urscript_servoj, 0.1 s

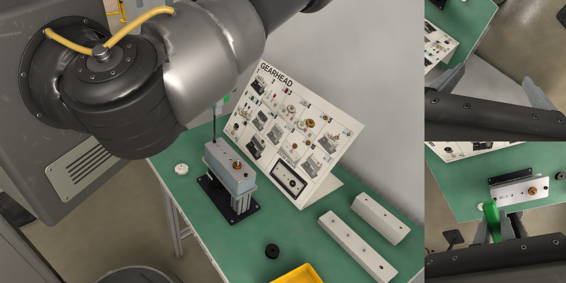R joints 107 20 -112 124 -68 4 36, 423 -139 1106, 0 0 -100, -41 -91 0, 17. L joints 118 18 -110 81 -84 27 150, 582 188 1256, 0 0 -100, 0 100 0, 110. Torso joints 896. Base. Camera -92 -473 1554, 61 41 -68, 55 -83 0
servoj([1.8610, 0.3418, -1.9522, 2.1568, -1.1859, 0.0751, 0.6269]) # right
rq_move(215) # right
servoj([2.0512, 0.3170, -1.9204, 1.4178, -1.4584, 0.4778, 2.6180]) # left
rq_move(0) # left
set_torso([0.896])
set_base([0.000, 0.000, 0.0000])

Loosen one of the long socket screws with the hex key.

servoj([1.8667, 0.3372, -1.9490, 2.1734, -1.1907, 0.0642, 0.6471]) # right
rq_move(255) # right
servoj([2.0517, 0.3184, -1.9195, 1.4207, -1.4584, 0.4772, 2.6196]) # left
set_base([0.000, 0.000, 0.0001])
